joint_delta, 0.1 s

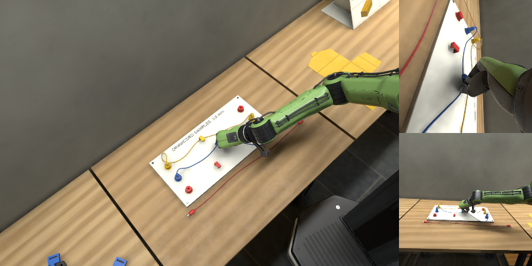R joints -12 44 96 -56 19, 416 -512 28, -9 -53 -84, 99 -17 0, 0, tips 14 41 124, 17 50 125, 6 45 63, -10 43 56. Torso joints 759. Base. Camera 684 17 1104, -16 -48 -86, -91 41 -6

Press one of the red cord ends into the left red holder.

R494502510495498500t502511496i502489495m500499500r500500500 B500500500
